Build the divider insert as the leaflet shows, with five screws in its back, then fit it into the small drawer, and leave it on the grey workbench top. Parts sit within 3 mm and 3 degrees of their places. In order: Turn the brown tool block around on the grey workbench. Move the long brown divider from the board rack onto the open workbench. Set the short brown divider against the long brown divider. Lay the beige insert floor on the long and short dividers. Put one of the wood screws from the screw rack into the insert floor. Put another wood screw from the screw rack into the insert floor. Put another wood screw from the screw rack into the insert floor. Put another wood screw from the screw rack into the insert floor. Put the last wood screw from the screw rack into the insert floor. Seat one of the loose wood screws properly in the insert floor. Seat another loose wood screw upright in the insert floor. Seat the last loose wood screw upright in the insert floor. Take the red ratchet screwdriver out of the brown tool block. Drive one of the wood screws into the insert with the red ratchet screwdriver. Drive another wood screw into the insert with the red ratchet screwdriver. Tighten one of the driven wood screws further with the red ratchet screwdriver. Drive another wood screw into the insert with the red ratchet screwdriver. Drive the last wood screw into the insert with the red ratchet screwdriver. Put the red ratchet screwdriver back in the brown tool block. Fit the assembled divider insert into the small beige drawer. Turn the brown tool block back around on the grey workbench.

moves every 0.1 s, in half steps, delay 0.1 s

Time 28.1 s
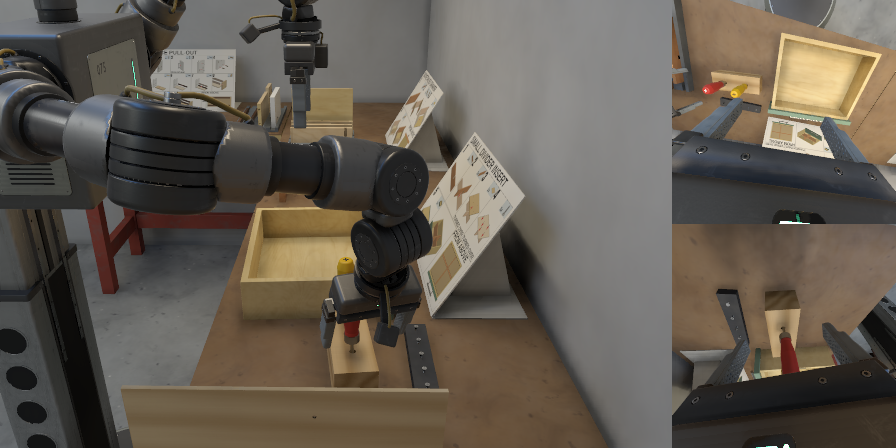C525 R508622421488591539405500470102e459539376 L483561494500600500501500600110e448472549

hold
R487496492511530488460 L497518496503462506460
R473486482523560477460 L495536491507426509460
R463474469530578470460e333540358 L490546485510404513460
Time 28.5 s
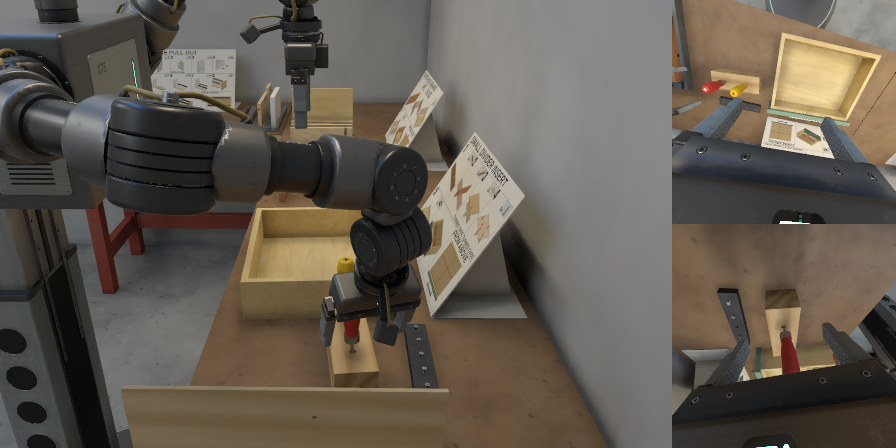C525 R507622421492591541403503475098e456540373 L483562495499600500493500600110e449473548

R464464471534574469460e331528390 L487544478512404512460
R459454494540562466465 L492546483510402513460
R456440520543548464500 L496546488510402511466
R448424544547532461500 L497548490510402511500
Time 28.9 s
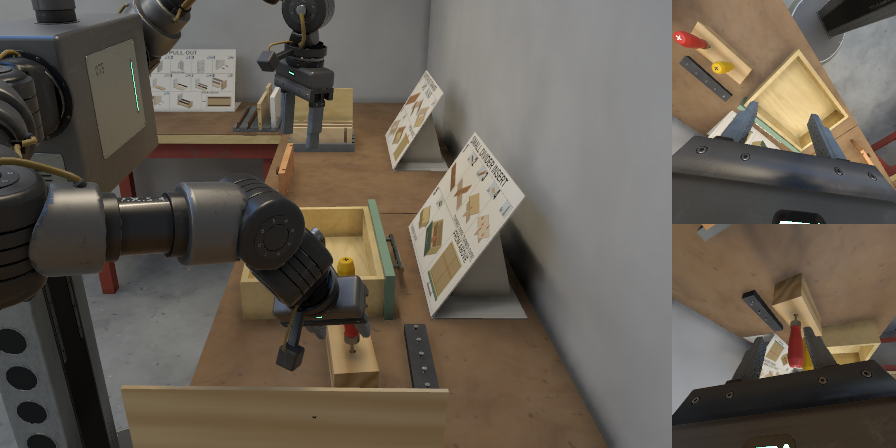C525 R499615417538574555408525530039e417548347 L481572490487599503428488569059e460486544

R438416551549520459500 L492550487510402513500
R432430536544520466500 L489552481512404512500
R431456512537524475500 L491556479514404512500
R430496475525532490500 L493562481516404514500
